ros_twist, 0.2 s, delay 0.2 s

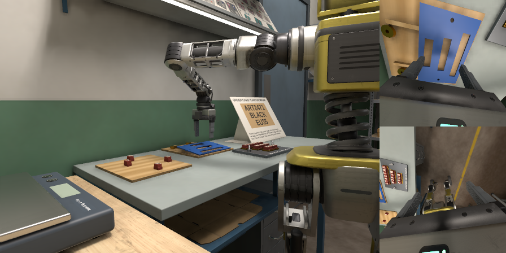R 382 -128 374, 0 0 -100, 0 -100 0, 110. L 318 515 81, 0 0 -100, -43 -90 0, 86. Base. Camera -746 151 227, 92 38 -9, 38 -93 -2

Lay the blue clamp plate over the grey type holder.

right_twist: {linear: {x: 0.000, y: 0.000, z: 0.000}, angular: {x: 0.00, y: 0.00, z: 0.00}}
right_gripper: {position: 0.110}
left_twist: {linear: {x: -0.004, y: -0.015, z: -0.100}, angular: {x: 0.27, y: -0.15, z: 0.08}}
left_gripper: {position: 0.086}
cmd_vel: {linear: {x: 0.000, y: 0.000}, angular: {z: 0.00}}
